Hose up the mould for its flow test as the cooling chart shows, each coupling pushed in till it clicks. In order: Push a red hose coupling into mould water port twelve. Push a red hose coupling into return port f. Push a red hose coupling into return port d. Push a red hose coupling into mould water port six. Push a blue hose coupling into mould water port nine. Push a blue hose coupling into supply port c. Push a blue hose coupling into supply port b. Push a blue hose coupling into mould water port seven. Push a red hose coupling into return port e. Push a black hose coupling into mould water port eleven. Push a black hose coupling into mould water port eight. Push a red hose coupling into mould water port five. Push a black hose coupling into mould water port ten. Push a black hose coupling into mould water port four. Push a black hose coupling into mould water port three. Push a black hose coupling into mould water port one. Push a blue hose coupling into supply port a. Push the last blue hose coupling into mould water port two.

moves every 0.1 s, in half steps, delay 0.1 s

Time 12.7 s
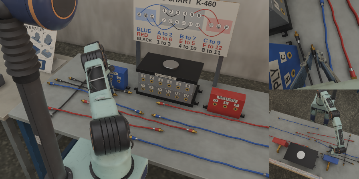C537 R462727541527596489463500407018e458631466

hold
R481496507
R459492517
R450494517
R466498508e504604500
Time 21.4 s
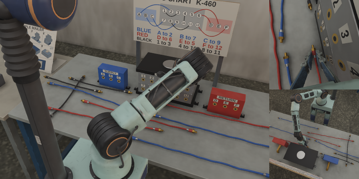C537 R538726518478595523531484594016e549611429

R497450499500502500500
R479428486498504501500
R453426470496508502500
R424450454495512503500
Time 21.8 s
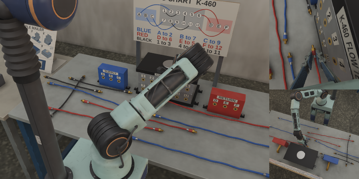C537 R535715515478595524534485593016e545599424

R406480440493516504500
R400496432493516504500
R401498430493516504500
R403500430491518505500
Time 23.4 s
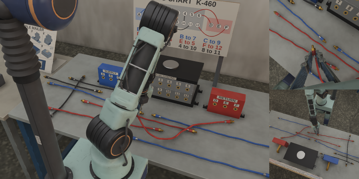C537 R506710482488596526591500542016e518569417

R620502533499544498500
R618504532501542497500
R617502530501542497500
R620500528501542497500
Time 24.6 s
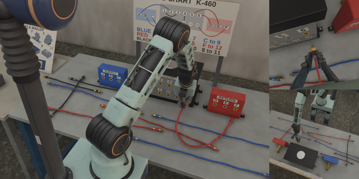C537 R562716502510596525593500463016e527586432

hold
R500500500
hold
R501500502
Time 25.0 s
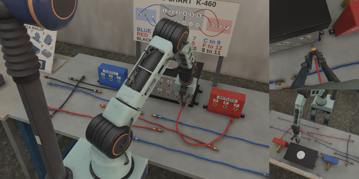C537 R563716504510596526593500464016e527587432

R502498508500498500500
R504496516498496501500
R508498520
R508500520
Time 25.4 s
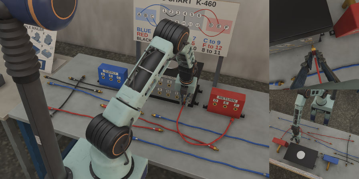C537 R564716507509596525594500465016e528588434

R505502511
R503500505
hold
hold
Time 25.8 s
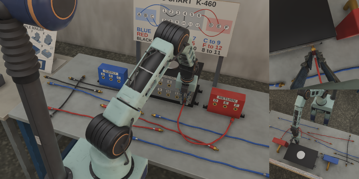C537 R564716508509597525594500465016e528589434

R506498515
R511498526
R512498532
R513496534
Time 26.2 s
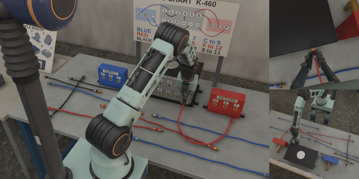C537 R565716510508597522594500465016e528592436

R513496534
R511496526
R509496518
R506498508
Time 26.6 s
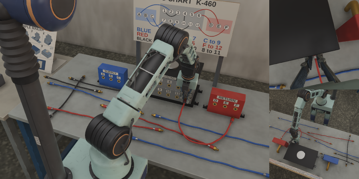C537 R566716511508597522594500465016e529593437

R504496503
R500496500
R500496500
hold
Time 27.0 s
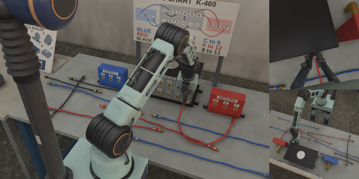C537 R566716511509597524594500465016e528591436

hold
R500496500502500499515
hold
hold
hold
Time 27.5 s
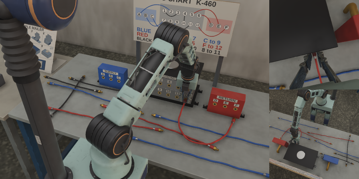C537 R566715511510596525594500465031e528591435

R499490494
R497468486
R513454473500502500500e503468467
R543454462500506500500
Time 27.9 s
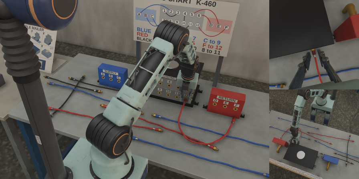C537 R566711509510596525594500465031e528586431

R575470457501510502500
R598492459500514500500
R611506463500516500500
R615508466500516500500
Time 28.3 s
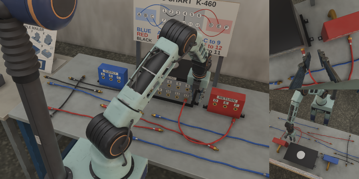C537 R583706500512596524590500457031e535588426

R617502460500514500500
R610498459502514499500
R609502462502514499500
R607510467501512497500
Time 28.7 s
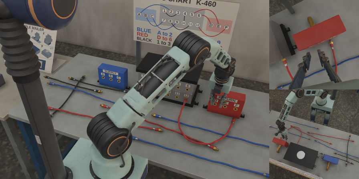C537 R607706491514596523585500447031e546597422

R594516472499508498500
R565516478500506500500
R540512486
R517506494
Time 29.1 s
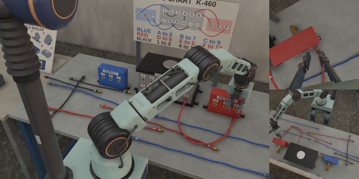C537 R625710486515596522582501443031e553608421

R503502501501500497500
hold
hold
R495522496500496500500
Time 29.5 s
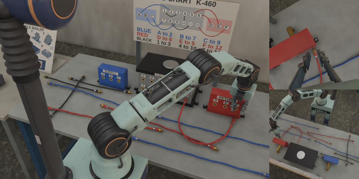C537 R626710485516596523582500442031e553607420

R491544491498494501500
R489562488498492501500
R492564488500492500500
R495558491500494500500
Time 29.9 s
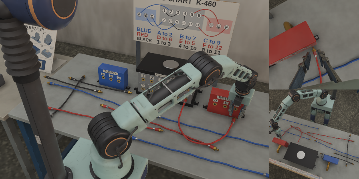C537 R625720484514596523585500447031e555612420

R498542496
R500522500
hold
R500506500500500500490
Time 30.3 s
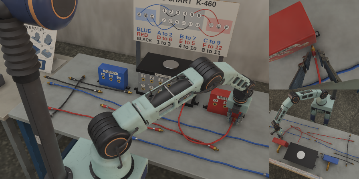C537 R624727483514596523585500448031e556615420

R500506500500500500490
R500506500500500500490
R500504500498500501490
R500504500498500501490
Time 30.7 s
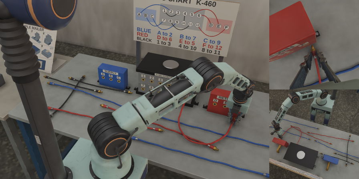C537 R624727483514596523585500448019e556615420

R500504500500500500491
R500504500500500500491
R500504500500500500491
hold
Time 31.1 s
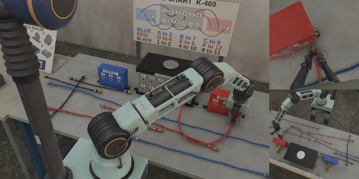C537 R624727483514596523586500448017e556615420

hold
R502484499
R502460499
R499430494500498500500
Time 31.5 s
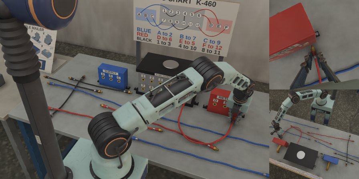C537 R625723483514596523586500448017e555612420

R491420482500494500500
R483440462500482500500
R477472447501474502500
R488504472501480502500
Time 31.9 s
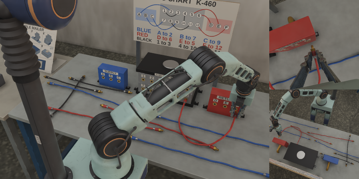C537 R621711475512596525591499459017e553600411

R503520510501488502500
R509518531
R513504534
R508496520
